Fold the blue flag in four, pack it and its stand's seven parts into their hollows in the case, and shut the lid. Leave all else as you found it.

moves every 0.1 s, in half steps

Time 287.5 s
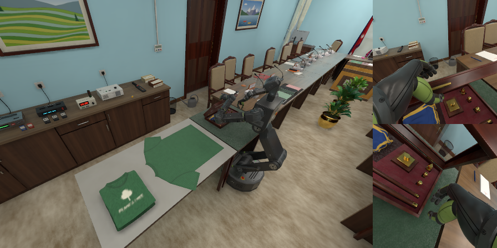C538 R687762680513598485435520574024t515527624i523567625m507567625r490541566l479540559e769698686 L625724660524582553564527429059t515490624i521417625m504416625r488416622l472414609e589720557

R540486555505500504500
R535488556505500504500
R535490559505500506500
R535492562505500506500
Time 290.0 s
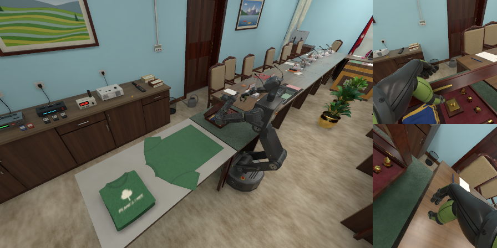C538 R702757716500600500434500575024t515527624i523567625m507567625r490541566l479540559e789693673 L626725659521581555564532429072t515497625i521410625m504410625r488410622l473410609e589722556

L526528472513500510500e507528477
L528532468514500512500
L530536467511500511500t500498500l500501501
R499496498 L527536466511500511500l501502501
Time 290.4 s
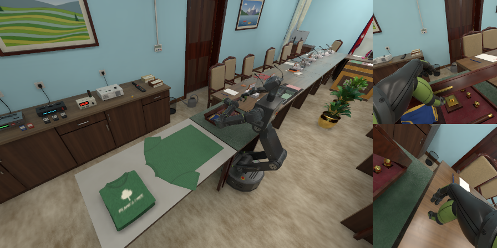C538 R702757716500600500434500575024t515527624i523567625m507567625r490541566l479540559e789693673 L632732653515577562560543433075t515500624i521410625m504410625r488409622l472408608e592730550

L526538468513500510500t500497501l500501500
L525540470513500510500t500497501l500499500
L524544472511500511500t500496501
L521548471511500511500e523536465
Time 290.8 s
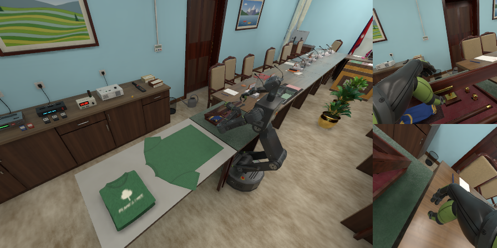C538 R701757716500600500434500575024t515527624i523567625m507567625r490541566l479540559e789693673 L637741646508572569556554437074t515498624i521410625m504410625r488409622l472408608e597740542

L517548477511498511500t501496500e522532466
L514548482510498510500
L513548485507500510500t500497500
L512550486506500508500
